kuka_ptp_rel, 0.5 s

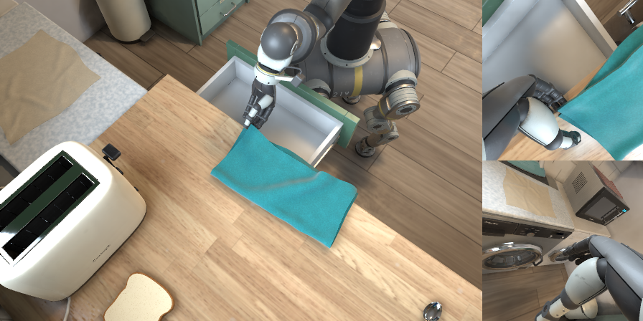R joints 108 23 -92 110 -119 87 -91, 550 23 1115, 1 0 -100, 100 0 1, 81, tips 13 -10 103, 18 89 104, 3 89 105, -11 90 102, -24 88 86. L joints 29 -1 48 117 -16 -103 170, 442 514 942, 62 64 -45, 32 33 89, 40, tips 12 -13 105, 17 -66 105, 3 -66 105, -11 -66 102, -23 -67 92. Torso joints 265. Camera 481 965 1696, -1 -43 -90, -99 9 -4

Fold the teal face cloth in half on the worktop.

L: PTP_REL {A1 -2.43, A2 0.30, A3 -0.84, A4 0.15, A5 2.04, A6 0.81, A7 1.50}
L: GRIP(27.2)
L: SET_thumb({thumb_x -0.2, thumb_y -7.8, thumb_z -0.7})
L: SET_index({index_x 0.0, index_y 6.8, index_z -0.1})
L: SET_middle({middle_x 0.0, middle_y 7.0, middle_z -0.2})
L: SET_ring({ring_x 0.0, ring_y 7.3, ring_z 0.1})
L: SET_little({little_x 0.1, little_y 5.9, little_z 0.0})
